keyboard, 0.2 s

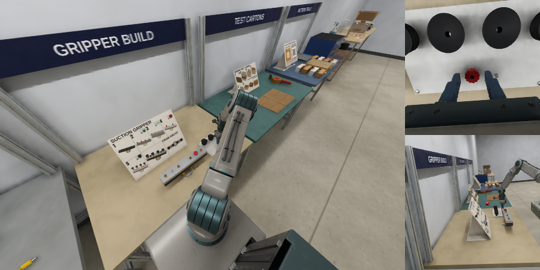R 137 789 675, 0 100 0, 74 0 68, 44. Base. Camera 826, 0 73 68, 100 0 0

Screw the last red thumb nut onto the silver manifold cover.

> f6
